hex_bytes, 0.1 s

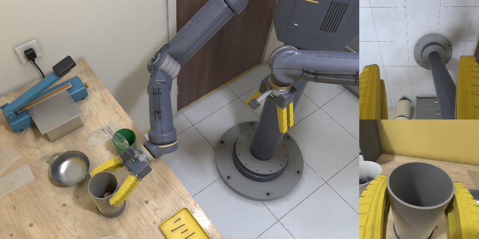R -230 1007 423, -76 25 -60, -62 0 78, 85. L 283 926 643, 0 100 0, -67 0 74, 110. Camera 1140, 0 83 56, 100 0 0

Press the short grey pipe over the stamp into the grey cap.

7F9800802800800800502800800800800800800000
